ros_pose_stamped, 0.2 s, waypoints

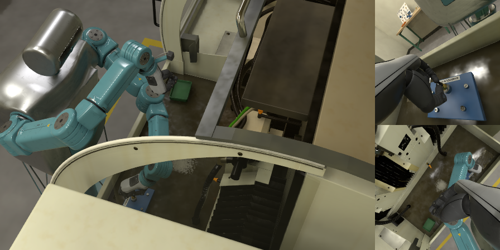R 457 120 471, 13 86 -50, 17 -52 -84, 0, tips 15 48 122, 23 49 125, 8 49 124. L 402 -126 49, 0 -1 -100, 84 54 -1, 2, tips 18 -35 106, 18 -58 108, 7 -44 63. Base. Camera 964 -867 1666, -25 55 -79, 91 42 0
right_pose: {position: {x: 0.4565, y: 0.1202, z: 0.4707}, orientation: {x: -0.866, y: -0.043, z: -0.099, w: 0.489}}
right_gripper: {position: 0.0000}
right_thumb: {thumb_x: 0.0152, thumb_y: 0.0477, thumb_z: 0.1219}
right_index: {index_x: 0.0226, index_y: 0.0491, index_z: 0.1249}
right_middle: {middle_x: 0.0075, middle_y: 0.0492, middle_z: 0.1244}
left_pose: {position: {x: 0.4024, y: -0.1257, z: 0.0487}, orientation: {x: 0.477, y: 0.879, z: -0.006, w: 0.004}}
left_gripper: {position: 0.0019}
left_thumb: {thumb_x: 0.0179, thumb_y: -0.0346, thumb_z: 0.1056}
left_index: {index_x: 0.0182, index_y: -0.0585, index_z: 0.1080}
left_middle: {middle_x: 0.0065, middle_y: -0.0445, middle_z: 0.0629}
base: {forward: 0.0000, left: 0.0000, turn_left: 0.000}

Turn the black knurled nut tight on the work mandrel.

right_pose: {position: {x: 0.4566, y: 0.1202, z: 0.4707}, orientation: {x: -0.865, y: -0.043, z: -0.099, w: 0.489}}
right_gripper: {position: 0.0002}
right_thumb: {thumb_x: 0.0190, thumb_y: 0.0741, thumb_z: 0.1064}
right_index: {index_x: 0.0186, index_y: 0.0280, index_z: 0.1129}
right_middle: {middle_x: 0.0054, middle_y: 0.0393, middle_z: 0.1186}
left_pose: {position: {x: 0.4013, y: -0.1254, z: 0.0477}, orientation: {x: 0.472, y: 0.882, z: -0.001, w: -0.001}}
left_gripper: {position: 0.0024}
left_thumb: {thumb_x: 0.0179, thumb_y: -0.0336, thumb_z: 0.1056}
left_index: {index_x: 0.0182, index_y: -0.0595, index_z: 0.1080}
left_middle: {middle_x: 0.0066, middle_y: -0.0441, middle_z: 0.0627}
